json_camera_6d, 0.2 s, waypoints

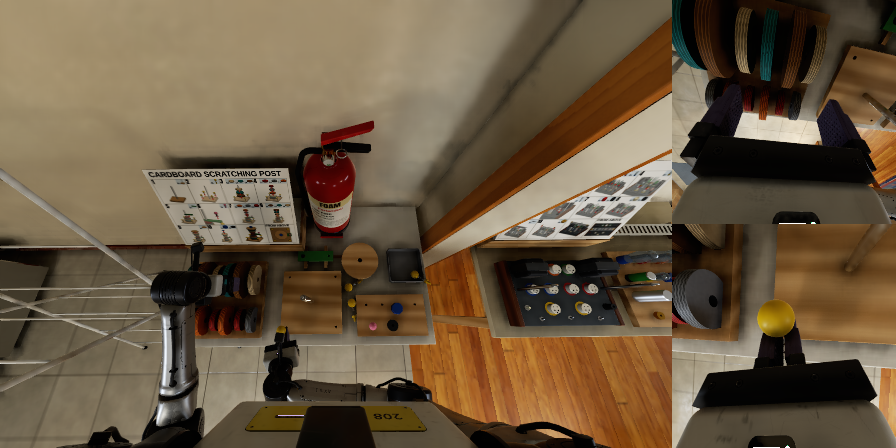R -172 366 740, -13 -40 91, 98 -18 7, 7. L -347 179 661, -1 23 97, 100 -1 1, 94. Base. Head 0 69. Camera 871, 0 -36 -93
{"right": {"position": [-0.172, 0.366, 0.740], "rotation": [-0.137, -0.898, -0.418, 0.982, -0.180, 0.065], "gripper": 0.007}, "left": {"position": [-0.347, 0.179, 0.661], "rotation": [-0.012, -0.974, 0.228, 1.000, -0.010, 0.009], "gripper": 0.094}, "base": [0.000, 0.000, 0.000], "head": [0.001, 1.201]}

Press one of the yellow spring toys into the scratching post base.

{"right": {"position": [-0.174, 0.367, 0.744], "rotation": [-0.137, -0.898, -0.417, 0.982, -0.180, 0.065], "gripper": 0.000}, "left": {"position": [-0.347, 0.179, 0.661], "rotation": [-0.011, -0.976, 0.216, 1.000, -0.009, 0.013], "gripper": 0.094}, "base": [0.000, 0.000, 0.000], "head": [0.006, 1.201]}
